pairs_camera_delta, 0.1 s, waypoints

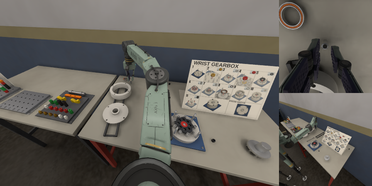R -72 -121 778, 0 74 67, 98 12 -13, 19. Base. Head 12 42. Camera 488, 0 -74 -67

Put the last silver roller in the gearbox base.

position x=-1 y=+13 z=+14 rotation rx=+0.0 ry=+0.0 rz=+0.0 grip=+8 | base forward=-1 left=+0 turn_left=+0.0 | head pan=+0.1 tilt=+0.0
